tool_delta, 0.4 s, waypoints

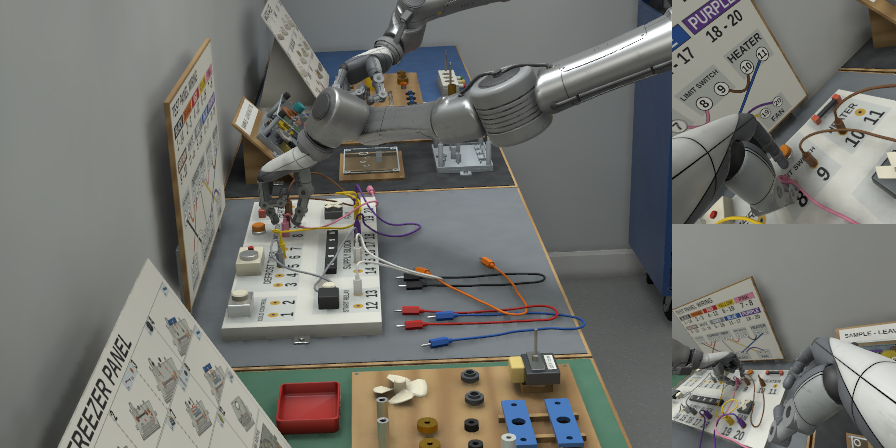R 23 546 2197, 2 60 -80, -100 0 -2, 12, tips 16 31 123, 18 71 124, 7 47 80, -11 43 71. L -126 678 1905, -3 100 2, 96 3 -27, 12, tips 15 -30 134, 16 -71 136, 7 -47 80, -11 -43 71. Base. Camera 734, -2 34 94, 100 5 0

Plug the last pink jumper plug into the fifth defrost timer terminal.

R466498520503468497499t500500500i500499500m500499500r500500500 L530502458499502499499t500499500i500502499m500500501r500500500 B500500500
